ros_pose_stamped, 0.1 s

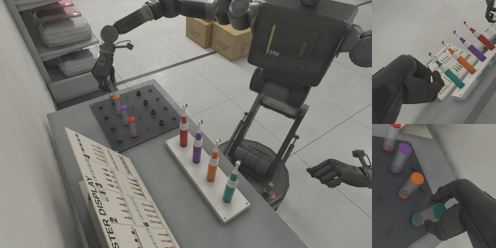R 428 -612 97, 0 0 -100, 94 33 0, 23, tips 15 27 124, 24 65 125, 6 64 125, -10 43 56, -22 42 51. L 387 248 118, 55 -57 -61, -25 59 -77, 0, tips 35 -65 102, 21 -42 64, 6 -40 64, -10 -38 59, -22 -37 55. Base. Camera 916 159 741, -57 -40 -72, -59 80 2
right_pose: {position: {x: 0.4280, y: -0.6117, z: 0.0970}, orientation: {x: 0.577, y: 0.817, z: 0.001, w: 0.000}}
right_gripper: {position: 0.0227}
right_thumb: {thumb_x: 0.0152, thumb_y: 0.0268, thumb_z: 0.1239}
right_index: {index_x: 0.0235, index_y: 0.0646, index_z: 0.1253}
right_middle: {middle_x: 0.0064, middle_y: 0.0642, middle_z: 0.1252}
right_ring: {ring_x: -0.0099, ring_y: 0.0425, ring_z: 0.0562}
right_little: {little_x: -0.0220, little_y: 0.0420, little_z: 0.0510}
left_pose: {position: {x: 0.3868, y: 0.2482, z: 0.1180}, orientation: {x: -0.237, y: 0.865, z: -0.388, w: 0.213}}
left_gripper: {position: 0.0000}
left_thumb: {thumb_x: 0.0347, thumb_y: -0.0651, thumb_z: 0.1022}
left_index: {index_x: 0.0207, index_y: -0.0422, index_z: 0.0637}
left_middle: {middle_x: 0.0058, middle_y: -0.0398, middle_z: 0.0642}
left_ring: {ring_x: -0.0099, ring_y: -0.0377, ring_z: 0.0588}
left_little: {little_x: -0.0221, little_y: -0.0374, little_z: 0.0549}
base: {forward: 0.0000, left: 0.0000, turn_left: 0.000}

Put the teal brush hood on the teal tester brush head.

right_pose: {position: {x: 0.4277, y: -0.6123, z: 0.1036}, orientation: {x: 0.577, y: 0.816, z: 0.001, w: 0.000}}
right_gripper: {position: 0.0075}
right_thumb: {thumb_x: 0.0162, thumb_y: 0.0378, thumb_z: 0.1211}
right_index: {index_x: 0.0228, index_y: 0.0591, index_z: 0.1234}
right_middle: {middle_x: 0.0061, middle_y: 0.0585, middle_z: 0.1225}
right_ring: {ring_x: -0.0100, ring_y: 0.0420, ring_z: 0.0566}
right_little: {little_x: -0.0217, little_y: 0.0421, little_z: 0.0511}
left_pose: {position: {x: 0.3866, y: 0.2484, z: 0.1181}, orientation: {x: -0.238, y: 0.865, z: -0.388, w: 0.212}}
left_thumb: {thumb_x: 0.0347, thumb_y: -0.0649, thumb_z: 0.1014}
left_middle: {middle_x: 0.0058, middle_y: -0.0398, middle_z: 0.0641}
left_ring: {ring_x: -0.0100, ring_y: -0.0377, ring_z: 0.0587}
left_little: {little_x: -0.0217, little_y: -0.0371, little_z: 0.0549}
base: {forward: -0.0001, left: 0.0000, turn_left: 0.000}
